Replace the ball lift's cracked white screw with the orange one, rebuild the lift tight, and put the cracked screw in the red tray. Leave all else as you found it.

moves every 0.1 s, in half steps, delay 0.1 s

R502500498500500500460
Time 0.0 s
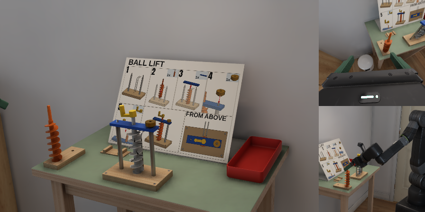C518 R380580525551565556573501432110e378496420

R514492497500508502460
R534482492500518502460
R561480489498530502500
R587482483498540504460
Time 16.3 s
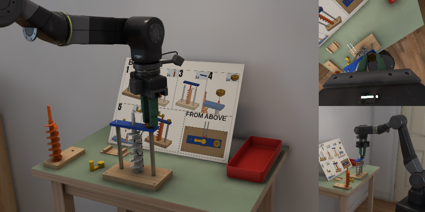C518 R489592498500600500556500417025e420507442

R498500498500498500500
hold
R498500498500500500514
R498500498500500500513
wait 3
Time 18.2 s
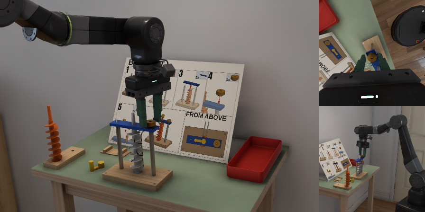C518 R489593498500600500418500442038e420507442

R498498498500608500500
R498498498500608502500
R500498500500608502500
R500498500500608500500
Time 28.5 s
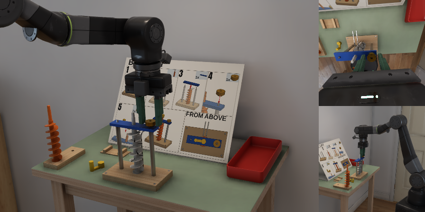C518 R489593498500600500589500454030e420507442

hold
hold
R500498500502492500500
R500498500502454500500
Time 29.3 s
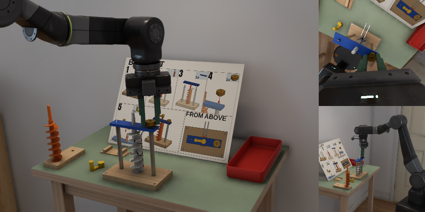C518 R489593498500600500598500518025e420507442

R498498498502390498500
R498498498502392498500
R498498498500392498500
R498498498500390500500
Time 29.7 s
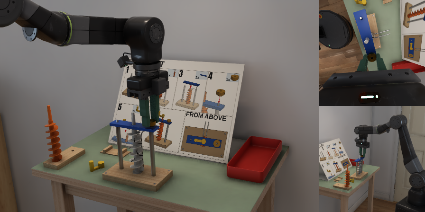C518 R489593498500600500553500585025e420507442

R498498498500390500500
R498498498500392500500
R498500498500392500500
R498500498500392500500
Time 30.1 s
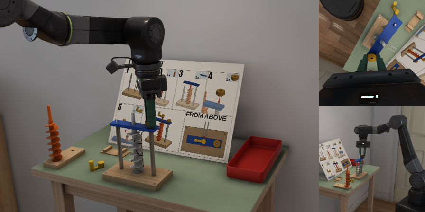C518 R489592498500600500473500596025e420507442

R498500498500392500500
R498500498500392498500
R498500496502390498500
R498500496500390500500
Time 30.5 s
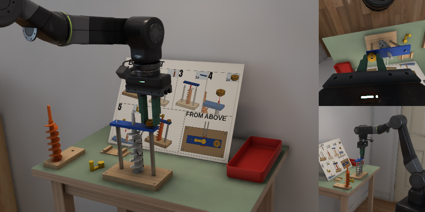C518 R489592498500600500411500545025e420507442

R498500496500392500500
R498500496500392500500
R500500496500392498500
R500500496500392498500
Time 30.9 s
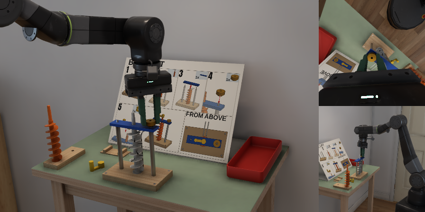C518 R489592498500600500407500464025e420507442

R500500496500392498500
R500500496500390498500
R500500498500390498500
R500500498500392498500
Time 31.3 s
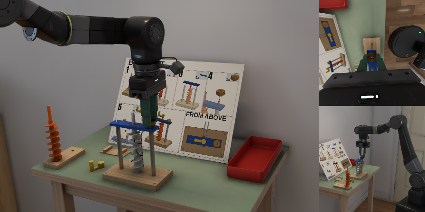C518 R489592498499600500464500407025e420507442

R500500498500392498500
R500500498502392498500
R500500498502398498500
R500500498502436498500
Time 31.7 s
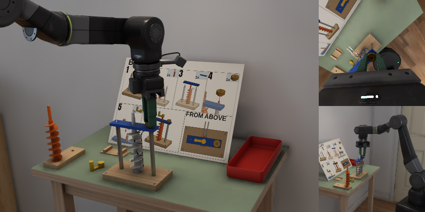C518 R489592498500600500543500410025e420507442

hold
hold
R500500498500500500500
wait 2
R500500498500502500515
R500500498500502500513
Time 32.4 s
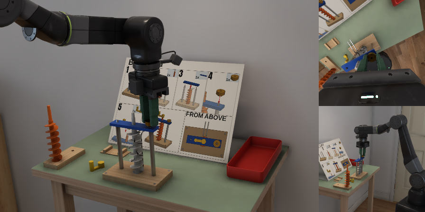C518 R489592498500600500560500420025e420507442

hold
hold
hold
hold
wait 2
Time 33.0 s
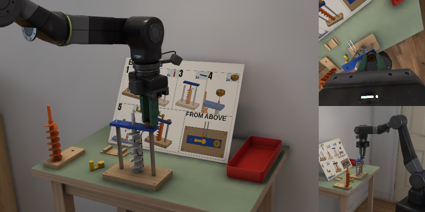C518 R489592498500600500559500419025e420507442

R498498498500508500500
R498498498500546500500
R498498500500586500500
R498498500500604500500
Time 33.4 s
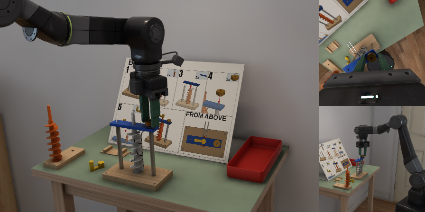C518 R489593498500600500546500411038e420507442

R498498498500608500500
R500498498500610500500
R500498498500610500500
R498500498500608500500
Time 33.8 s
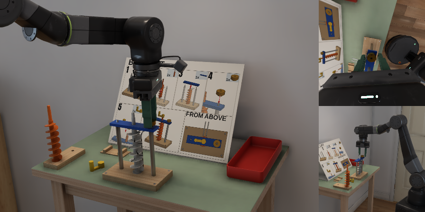C518 R489592498500600500467500406038e420507442

R498500498500608500500
R498498500500608500500
R500498500500608500500
R500498498500608500500
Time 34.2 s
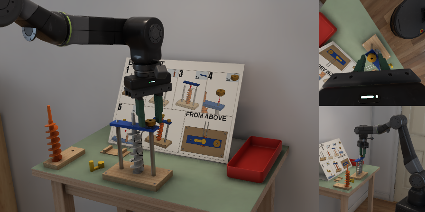C518 R489593498500600500408500461038e420507442

R498498498500608502500
R498498498500610502500
R500500498500610500500
R500500498500608500500
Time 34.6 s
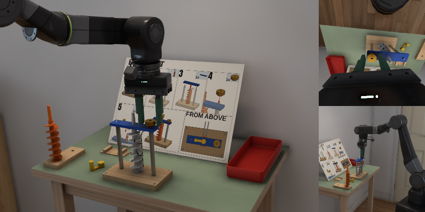C518 R489592498500600500409500542038e420507442

R498498500500608500500
R498498500500608500500
R498500498500608500500
R498500498502608500500
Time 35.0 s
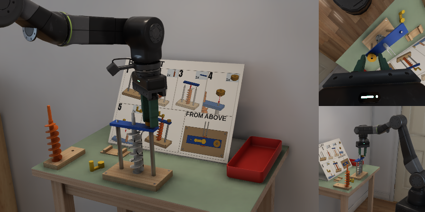C518 R489592498500600500469500595038e420507442

R498498498502608500500
R498498498500610500500
R500498498500610502500
R500498500500608500500
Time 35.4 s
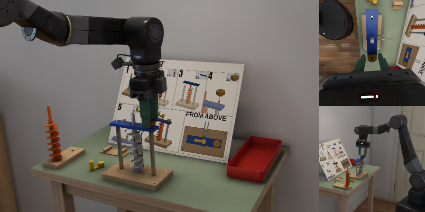C518 R489593498500600500550500587038e420507442

R500498498500608500500
R498498498500608500500
R498498498500608500500
R498500500500608500500
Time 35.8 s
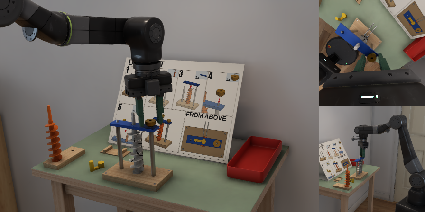C518 R489592498500600500598500522038e420507442

R498500500502602500500
R498498498502564500500
hold
R500498498
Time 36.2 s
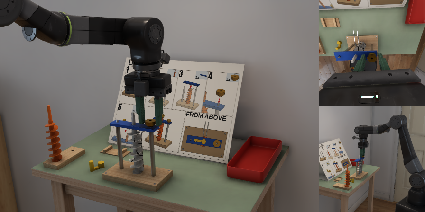C518 R489593498500600500589500455038e420507442

R500500500500500500462
hold
R498498498
hold
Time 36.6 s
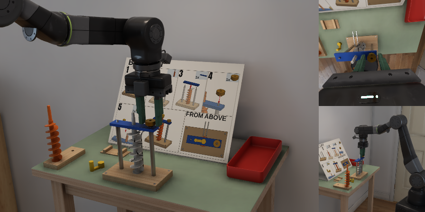C518 R489593498500600500589500454038e420507442

hold
hold
R498498498500492500500
R498498498500454500500
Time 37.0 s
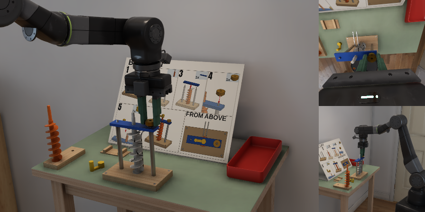C518 R489593498500600500589500454027e420507442

R498498498500412498500
R500498498500394498500
R500498498500392498500
R500498498500392498500
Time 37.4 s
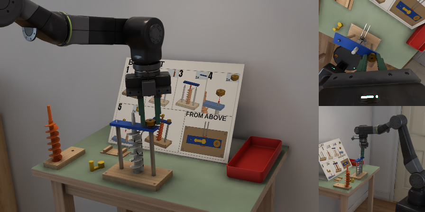C518 R489593498500600500598500518027e420507442

R500498498500392498500
R500498498500392498500
R500498498500390498500
R500498498500390498500
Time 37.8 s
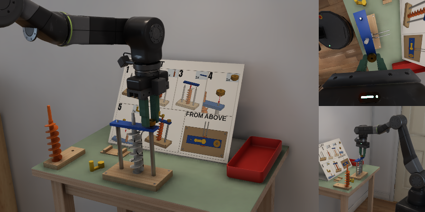C518 R489593498499600500554500584027e420507442

R500498498500392498500
R500498498502392498500
R500498498502392498500
R500498498500392500500
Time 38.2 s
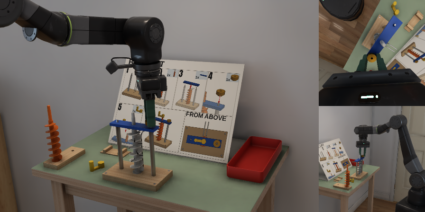C518 R489593498500600500474500596027e420507442

R500498498500390500500
R500498498502390498500
R500498498502392498500
R500498498500392500500
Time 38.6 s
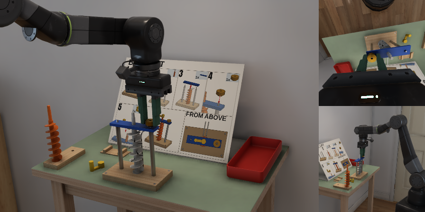C518 R489593498500600500411500545027e420507442

R500498498500392500500
R500498498500392498500
R500498498500392498500
R498498498500390498500
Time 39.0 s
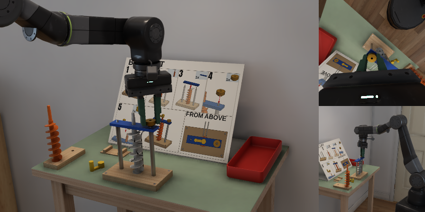C518 R489593498500600500406500465027e420507442

R500500498500390498500
R500500498500392498500
R500500498500392498500
R498500498502392498500
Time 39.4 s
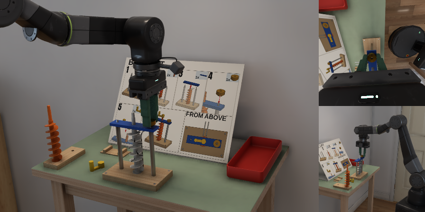C518 R489592498500600500463500407027e420507442

R498500498502392500500
R498500498500390500500
R498500498500398500500
R498500498500438500500
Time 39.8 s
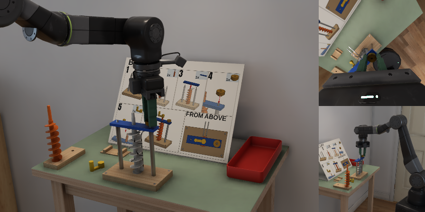C518 R489592498500600500543500410027e420507442

R500500498500478500500
hold
hold
R498500498500502500515
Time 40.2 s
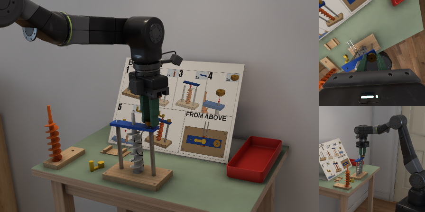C518 R489592498500600500559500419027e420507442

R498500498500500500511
hold
hold
R500498498502508500500
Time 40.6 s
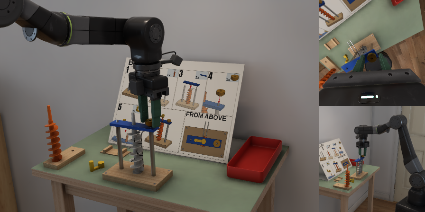C518 R489593498500600500559500419038e420507442

R500498498500548500500
R498498498500588500500
R498498500500604500500
R498498498500608500500
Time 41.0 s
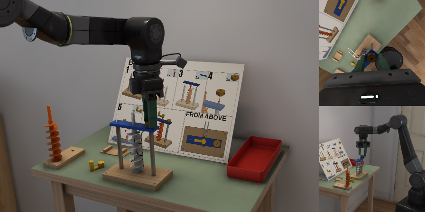C518 R489593498500600500518500402038e420507442

R500498498500608500500
R500498498500608500500
R498498500500610500500
R498498500500610500500
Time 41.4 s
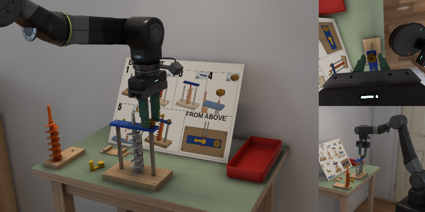C518 R489593498500600500439500420038e420507442

R498498498500608500500
R500500498500608502500
R500500498500608502500
R498498498500608500500
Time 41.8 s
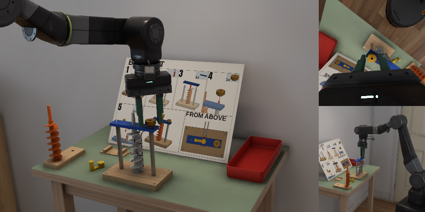C518 R489593498500600500400500491038e420507442

R498498498500608500500
R498498500500608500500
R500500500500608500500
R498498498500608500500
